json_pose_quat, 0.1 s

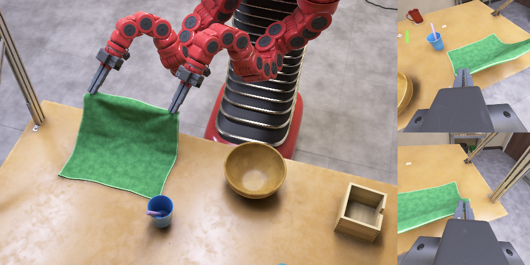R 611 -479 175, 75 -30 -59, -37 -93 0, 4. L 612 -195 175, 72 -26 -64, -34 -94 0, 3. Camera 1541 177 1409, -56 -17 -81, -29 96 0
{"right": {"position": [0.611, -0.479, 0.175], "rotation": [0.088, 0.875, -0.169, 0.445], "gripper": 0.004}, "left": {"position": [0.612, -0.195, 0.175], "rotation": [0.073, 0.893, -0.158, 0.416], "gripper": 0.003}}

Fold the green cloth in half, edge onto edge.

{"right": {"position": [0.653, -0.481, 0.162], "rotation": [0.085, 0.879, -0.166, 0.439], "gripper": 0.002}, "left": {"position": [0.654, -0.195, 0.162], "rotation": [0.075, 0.890, -0.162, 0.419], "gripper": 0.001}}
